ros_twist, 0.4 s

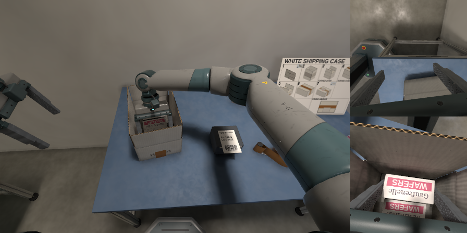R 496 80 861, -41 -9 -91, -22 97 0, 116. L 428 408 1046, 5 -20 -98, 97 22 0, 128. Base. Head 0 50. Camera 132 3 1454, 64 0 -77, 0 -100 0

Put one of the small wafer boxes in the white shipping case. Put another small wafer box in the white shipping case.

right_twist: {linear: {x: -0.004, y: -0.003, z: -0.094}, angular: {x: 0.00, y: 0.00, z: 0.00}}
right_gripper: {position: 0.111}
left_twist: {linear: {x: 0.000, y: 0.000, z: 0.000}, angular: {x: 0.00, y: 0.00, z: 0.00}}
left_gripper: {position: 0.128}
cmd_vel: {linear: {x: 0.000, y: 0.000}, angular: {z: 0.000}}
head: {pan: 0.00, tilt: 0.00}
